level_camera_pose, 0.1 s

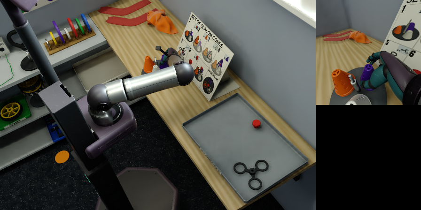R -178 1359 1491, -55 75 36, 48 -7 88, 64, tips 15 7 125, 24 86 125, 6 86 126, -10 40 66, -22 40 59. Base. Camera 1434, -12 76 64, 99 16 0
R456840623445575536548493588064t500500500i500500500m500500500r500500500l500500500 B500500500

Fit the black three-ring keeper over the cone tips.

R456834622444575536548493588064t500499500
